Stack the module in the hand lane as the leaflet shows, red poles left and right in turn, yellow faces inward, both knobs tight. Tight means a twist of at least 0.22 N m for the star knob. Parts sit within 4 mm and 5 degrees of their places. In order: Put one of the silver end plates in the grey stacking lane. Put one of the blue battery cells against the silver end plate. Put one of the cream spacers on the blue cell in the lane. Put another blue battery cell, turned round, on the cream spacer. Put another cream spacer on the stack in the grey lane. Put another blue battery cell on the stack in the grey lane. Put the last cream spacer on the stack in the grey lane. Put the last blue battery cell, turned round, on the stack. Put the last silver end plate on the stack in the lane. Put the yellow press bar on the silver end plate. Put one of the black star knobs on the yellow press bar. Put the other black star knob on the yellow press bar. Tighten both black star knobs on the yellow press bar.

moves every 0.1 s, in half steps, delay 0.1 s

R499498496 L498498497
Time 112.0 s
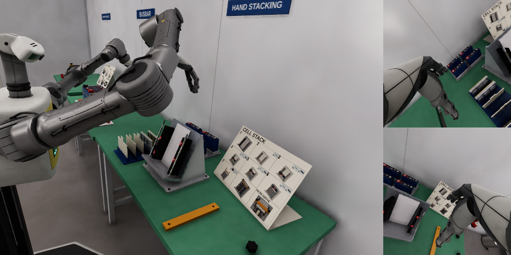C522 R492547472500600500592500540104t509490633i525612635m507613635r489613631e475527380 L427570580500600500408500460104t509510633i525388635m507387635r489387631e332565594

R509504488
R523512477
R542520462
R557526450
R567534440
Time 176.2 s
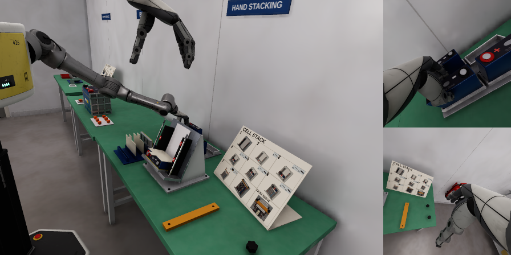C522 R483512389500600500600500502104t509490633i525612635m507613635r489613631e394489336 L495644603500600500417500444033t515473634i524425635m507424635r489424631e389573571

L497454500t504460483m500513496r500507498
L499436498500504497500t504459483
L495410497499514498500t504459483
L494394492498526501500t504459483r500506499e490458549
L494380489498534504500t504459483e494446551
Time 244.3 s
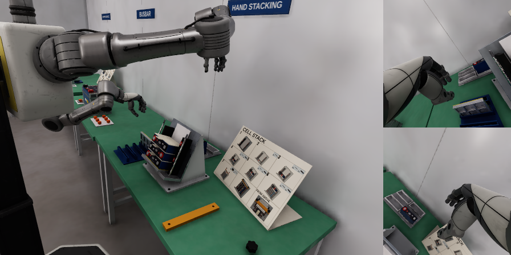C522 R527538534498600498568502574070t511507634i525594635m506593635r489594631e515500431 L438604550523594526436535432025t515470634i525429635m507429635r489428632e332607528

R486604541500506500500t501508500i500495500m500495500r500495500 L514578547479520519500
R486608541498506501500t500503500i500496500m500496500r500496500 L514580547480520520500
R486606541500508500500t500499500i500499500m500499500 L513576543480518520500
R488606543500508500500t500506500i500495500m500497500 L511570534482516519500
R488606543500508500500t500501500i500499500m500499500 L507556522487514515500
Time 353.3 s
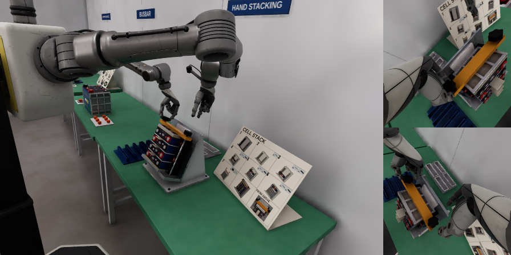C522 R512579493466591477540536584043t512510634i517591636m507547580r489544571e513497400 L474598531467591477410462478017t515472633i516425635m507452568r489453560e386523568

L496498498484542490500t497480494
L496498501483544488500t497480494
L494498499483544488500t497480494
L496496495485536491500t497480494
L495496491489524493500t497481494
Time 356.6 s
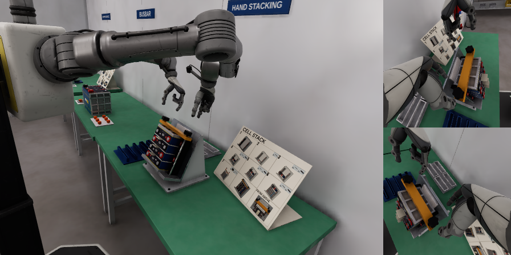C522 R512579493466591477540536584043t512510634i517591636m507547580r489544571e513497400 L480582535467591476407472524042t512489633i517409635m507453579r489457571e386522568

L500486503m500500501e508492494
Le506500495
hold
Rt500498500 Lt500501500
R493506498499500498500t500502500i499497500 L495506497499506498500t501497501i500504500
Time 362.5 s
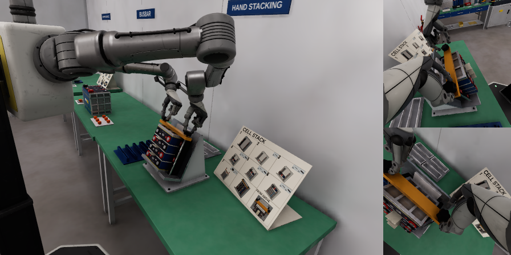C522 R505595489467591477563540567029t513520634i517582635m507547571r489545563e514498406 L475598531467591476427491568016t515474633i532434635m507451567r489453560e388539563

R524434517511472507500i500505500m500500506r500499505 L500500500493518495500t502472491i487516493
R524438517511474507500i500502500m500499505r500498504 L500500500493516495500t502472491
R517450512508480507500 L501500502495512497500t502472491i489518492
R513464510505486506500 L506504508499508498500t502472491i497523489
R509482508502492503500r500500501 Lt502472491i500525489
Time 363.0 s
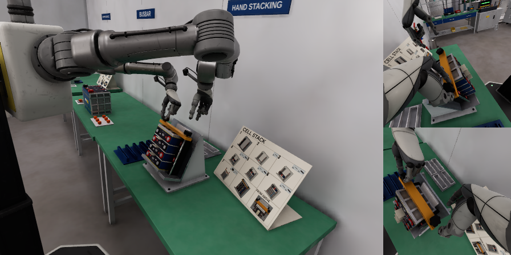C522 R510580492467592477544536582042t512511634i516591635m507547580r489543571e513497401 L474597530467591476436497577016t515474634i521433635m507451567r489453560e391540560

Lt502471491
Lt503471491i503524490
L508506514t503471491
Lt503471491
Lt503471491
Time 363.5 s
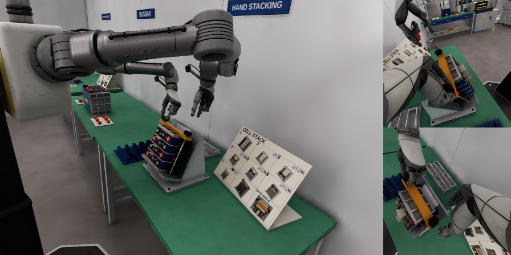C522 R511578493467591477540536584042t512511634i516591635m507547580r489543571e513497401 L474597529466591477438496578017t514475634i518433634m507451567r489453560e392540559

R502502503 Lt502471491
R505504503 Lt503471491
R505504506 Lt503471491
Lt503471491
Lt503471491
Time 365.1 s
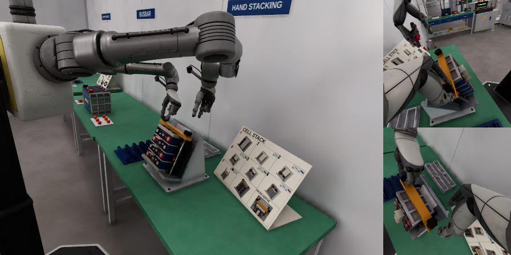C522 R512579493467591477540536584042t512511634i516591635m507547580r489543571e513497401 L473597529465591477438496578016t514475634i518434634m507451567r489453560e391540560

L496498498t502471491
Lt502471491
Lt503468490i504527489
Lt503468490
Lt502475493i502520492
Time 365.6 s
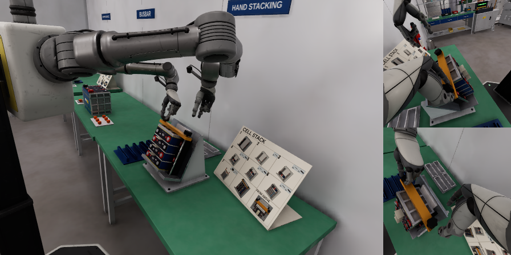C522 R512579493467591477540536584042t512511634i516591635m507547580r489543571e513497401 L473597529465591477437496578016t514475634i518434634m507451567r489453560e391540561

Lt501492499i500506498
Lt500501500i499499500
Li500499500
Lt500501500i500499500
Li500499500
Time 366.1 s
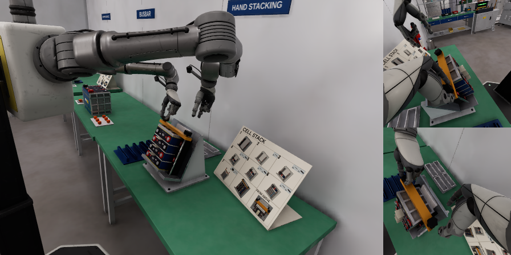C522 R512579493467591477540536584042t512511634i516591635m507547580r489543571e513497401 L473597529465591477437496578019t514477634i518433635m507451567r489453560e391540561

Lt500502500i500497500
Lt499505499i499490500m500501504r500501503
Lt499507499i499485500m500502507r500503506
Lt499504500i499489501m500502508r500503507
Lt500500501m500500507r500502507
Lm500500505
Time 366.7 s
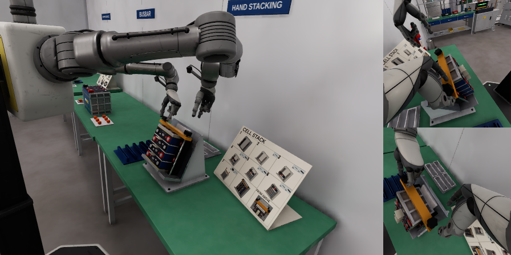C522 R512579493467591477540536584042t512511634i516591635m507547580r489543571e513497401 L473597529465591477437496578031t513483633i517419635m507453574r489456566e391540561

Lm500500504r500500503
Li500499500
L498498501r500500501
L503502508499502498500
L508504514499502496500
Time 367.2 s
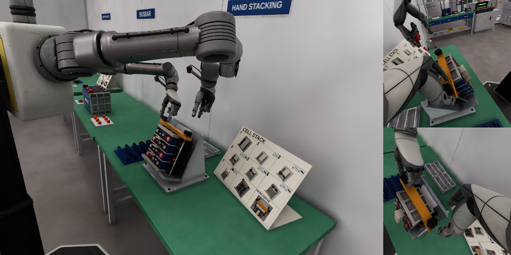C522 R512579493467591477540536584042t512511634i516591635m507547580r489543571e513497401 L474597529465591477437496578030t513482634i517417636m507454580r489456571e391540560

L506504511499502496500
L500500503500504497500
L494498499499504498500
L494498499500498500500
L496498501515464509500
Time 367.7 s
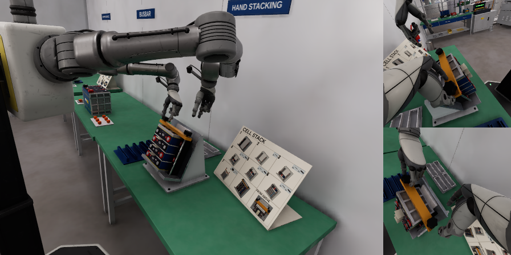C522 R512579493467591477540536584042t512511634i516591635m507547580r489543571e513497401 L475598531466591477439498580030t513482634i517417636m507453580r489457571e393541559

L497498500529428518500
L494498499536406523500
L493496498536402523500e473442537
L496496498536402523500
L499496498537402522500
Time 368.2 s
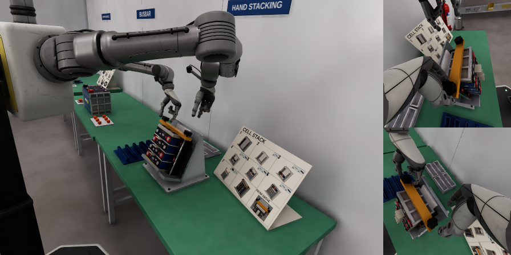C522 R512579494467591477540536584042t512511634i516591635m507547580r489543571e513497401 L475598531465591477409473531030t513482634i517417636m507453580r489457571e384533568

L500498497538402523500
L499498498538402523500
L497498500538402523500
L497498500537408522500
L496496498525440516500
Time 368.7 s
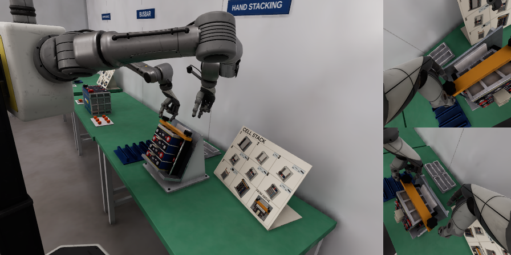C522 R512579493467591477540536584042t512511634i516591635m507547580r489543571e513497401 L475598531466591476429459443030t513482634i517417636m507453580r489457571e392523563

hold
L497498502502502499500
L496498501498512497500e497498502
L496498501498510497500
L497496500499506498500
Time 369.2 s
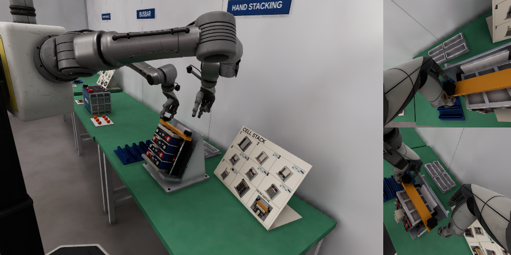C522 R512579494467591477540536584042t512511634i516591635m507547580r489543571e513497401 L475598531466591477445461426030t513482634i517417636m507453580r489457571e397521559

hold
hold
L496498501t500498500i499502500
L494500502t501495500i500505500
Li500505500
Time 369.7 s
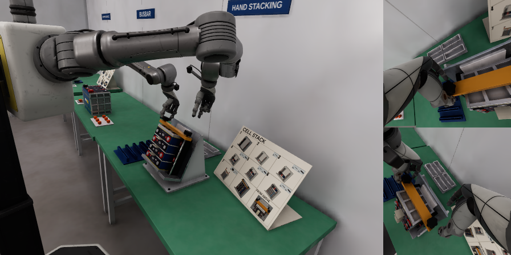C522 R512579493467591477540536584042t512511634i516591635m507547580r489543571e513497401 L475598531466591477444461427030t513481634i516417636m507453580r489457571e397521559

L494498499t501495500i500505500
Lt501496500i500505500
Lt501496500i500505500
Lt501496500i500501500
Lt500495499i500506499
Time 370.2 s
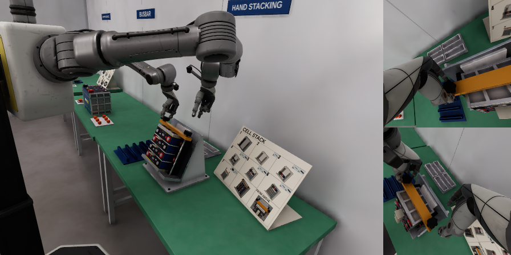C522 R512579493467591477540536584042t512511634i516591635m507547580r489543571e513497401 L475598531466591477444461427020t514474634i516424636m507454580r489457571e396521560

Lt501486496i502515496m500500497r500500498
Lt502478494i503524493r500500497
Lt502477493i504525492m500500496r500500497
Lt502476493m500500497r500500497
Lt501479495i503521494m500500497r500500497
L497498500499500498500t501482496i502519495m500500497r500500497
Lt501480495i502521494m500500497r500499497
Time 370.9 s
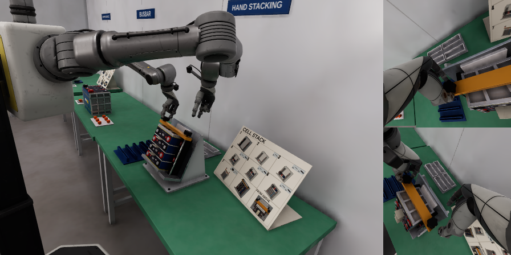C522 R512579493467591477540536584042t512511634i516591635m507547580r489543571e513497401 L475598531466591477444461427018t515473634i517425635m507453575r489456566e396521560

Lt501487497i502514497m500500497r500499497
L497498500496508498500t500489498i502511498m500500497r500499497
L497498500493518495500t500489498m500500497r500499497
L497498500489528493500t500489498m500499497
L497498500488532491500t501486497i502514497r500499499
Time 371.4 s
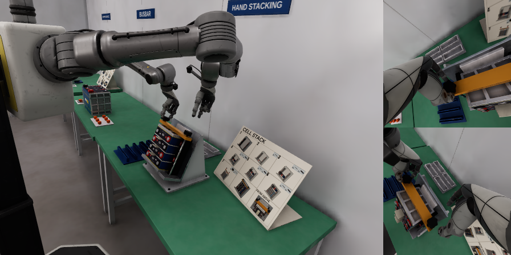C522 R512579493467591477540536584042t512511634i516591635m507547580r489543571e513497401 L475598531467591477440460431019t514474634i516425635m507453570r489455562e395521561

L496498501485534491500t501484496i503516496m500498499r500499499
L496498501485536491500t501481495i503518495
L496498501487536490500t501480494i503521494
L496498501487534490500t501478494i503523493e483508514
L496498501488530491500t501477493i504524492
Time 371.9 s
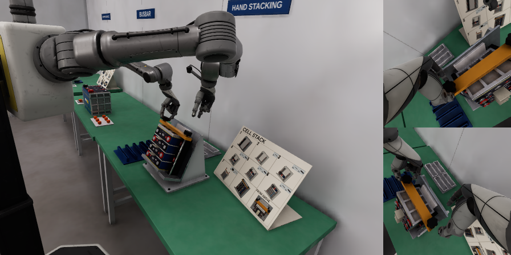C522 R512579493467591477540536584042t512511634i516591635m507547580r489543571e513497401 L475598531466591477420459456018t515473634i516426635m507451568r489454560e389524566

L497498502488528491500t501477493
L497498500489526493500t501477493
L497498500491524495500t501477493
Lt501477493
L498498501496506498500t501477493
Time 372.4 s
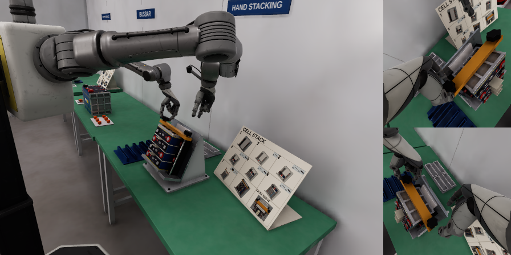C522 R512579493467591477540536584042t512511634i516591635m507547580r489543571e513497401 L475598531466591477410462480018t515472634i516426635m507451568r489454560e385526568

Lt500477493
Lt500477493
Lt500482495i503518495
L497498502499506498500t500494499i501506499
L497498502498508497500t500501500i500499500
L498498501498508497500
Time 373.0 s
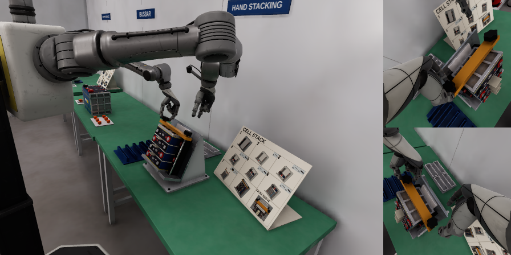C522 R512579493467591477540536584042t512511634i516591635m507547580r489543571e513497401 L475598531466591477409462483019t515473634i516426635m507451568r489454560e385526568

L497498500496508498500i500499500
L497496500496508498500t500499500i500499500
Lt500502500i500497500
L500486503t499506500i500494500m500501503r500501503
L504474505501498502500t498510499i500491500m500501506r500502506
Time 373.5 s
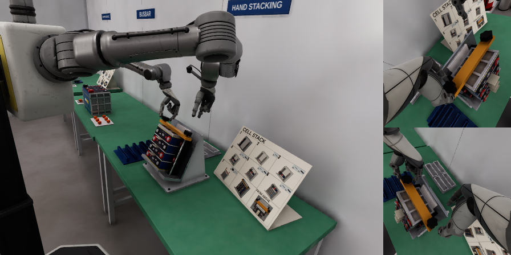C522 R512579493467591477540536584042t512511634i516591635m507547580r489543571e513497401 L475598531467591476408463489023t514476634i515423635m507451568r489454560e384527569

L512456509501496502500t498511500i500490500m500500506r500502508
L517442512503494500500t499508500i501491500m499500507r500502507
L521434517503494500500m499501506r500501505
L520434515503496500500m500501505
L516446510501496502500e522466486
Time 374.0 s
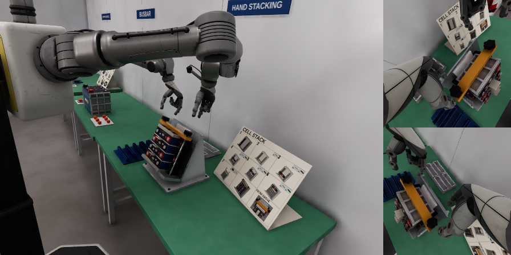C522 R512579493467591477540536584042t512511634i516591635m507547580r489543571e513497401 L479587534467591476408463485041t512488634i516410635m507452577r489457570e386520568

L511462507m500500501r500500501
L504480505
L498492501
hold
hold
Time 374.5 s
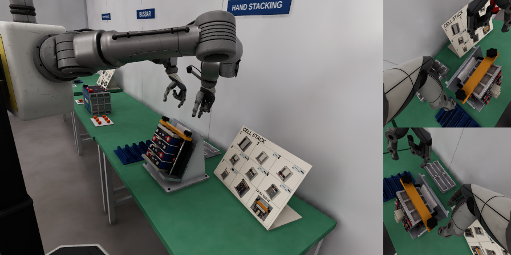C522 R512579493467591477540536584042t512511634i516591635m507547580r489543571e513497401 L482579536466591476409462483042t512489634i516409635m507453580r489457571e389515566

hold
hold
hold
hold
hold
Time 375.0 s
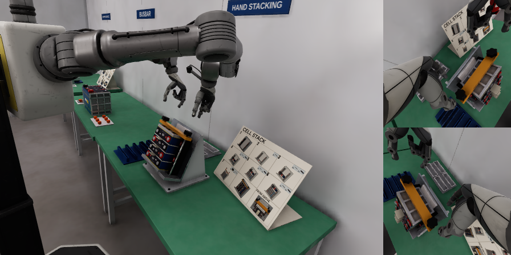C522 R512579493467591477540536584042t512511634i516591635m507547580r489543571e513497401 L482579536466591476409462483042t512489634i516409635m507453580r489457571e389515566

hold
hold
hold
hold
hold
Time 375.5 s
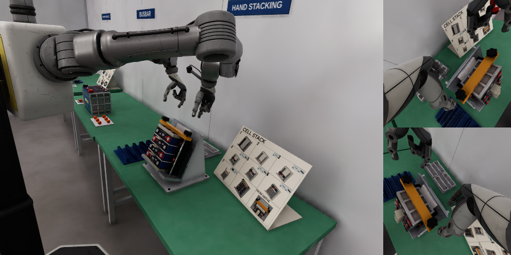C522 R512579493467591477540536584042t512511634i516591635m507547580r489543571e513497401 L482579536466591476409462483042t512489634i516409635m507453580r489457571e389515566

done
